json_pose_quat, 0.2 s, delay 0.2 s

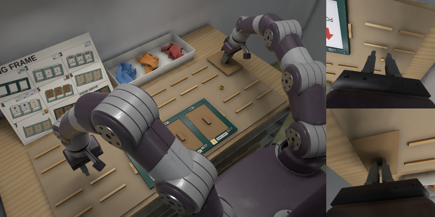R 598 -427 46, 27 1 -96, -2 100 1, 13. L 413 341 111, -1 0 -100, -2 100 0, 30. Base. Camera -20 348 849, 53 -35 -78, -57 -82 -2
{"right": {"position": [0.598, -0.427, 0.046], "rotation": [0.134, -0.008, 0.991, 0.004], "gripper": 0.013}, "left": {"position": [0.413, 0.341, 0.111], "rotation": [0.004, 0.010, -1.000, 0.002], "gripper": 0.030}, "base": [0.000, 0.000, 0.000]}

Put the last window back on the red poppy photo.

{"right": {"position": [0.584, -0.392, 0.074], "gripper": 0.000}}
